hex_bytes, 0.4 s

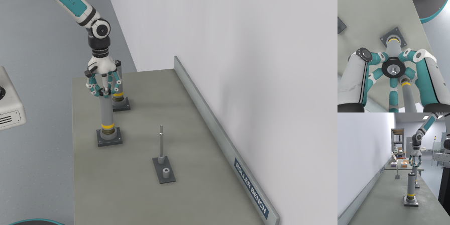R -237 652 1151, 0 100 0, -31 0 95, 47, tips 0 -31 146, 29 -10 147, 19 25 146, -19 25 147, -30 -9 147. Base. Camera 883, 1 54 84, 100 -2 0

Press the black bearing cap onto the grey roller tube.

7FD8058038008008009D580078B80C87C7E380F8358628147C18618027937CF800800800800
